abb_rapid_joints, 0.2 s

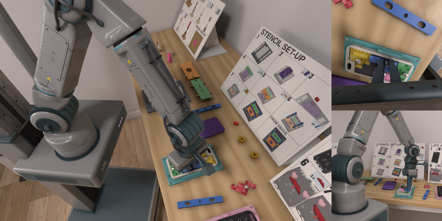R joints -9 29 -22 124 28 32 10, 469 -51 40, 1 7 -100, -70 -71 -6, 11. Torso joints 479. Camera 504 -362 644, -18 66 -73, 98 14 -11
MoveAbsJ [-8.9,29.0,-21.6,123.5,28.0,32.3,9.9], vmax, fine, tool0;
g_MoveTo 10.9;
Set_torso [479.5];

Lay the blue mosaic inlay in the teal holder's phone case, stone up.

MoveAbsJ [-8.2,29.1,-21.5,123.6,28.1,32.2,9.2], vmax, fine, tool0;
g_MoveTo 0.3;
